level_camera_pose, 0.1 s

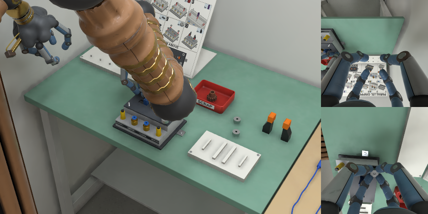R -56 1024 1258, -1 100 0, 96 1 27, 18, tips 0 -19 178, 18 0 177, 0 19 177, -19 0 177. L -333 881 1280, 26 88 39, -94 33 -12, 50, tips 0 35 179, 35 0 179, 0 -35 179, -34 0 179. Base. Camera 1102, 0 66 75, 100 0 0
R486756565499600500596501527018t500500500i500500500m500500500r500500500 L417720570526588539406533488050t500500500i500500500m500500500r500500500 B500500500

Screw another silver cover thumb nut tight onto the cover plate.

R486756565500600500599500484003t500512494i484502491m499486492r515497491 L417720570526588539406533488049t500500499
